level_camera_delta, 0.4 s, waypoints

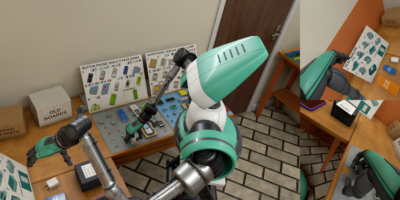R 36 1254 1101, 5 99 -9, -91 1 -42, 19, tips 17 23 107, 17 69 107, 6 44 67, -10 41 59, -22 40 54. L -243 806 600, 0 100 0, 100 0 -9, 96, tips 15 12 123, 21 -106 124, 4 -106 125, -13 -107 122, -28 -104 102. Base. Camera 2098, 7 64 76, 99 -11 0

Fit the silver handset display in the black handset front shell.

R545484597509495504485t500502498i501497499m500500500r500500500l500500500 L500500500 B500500500
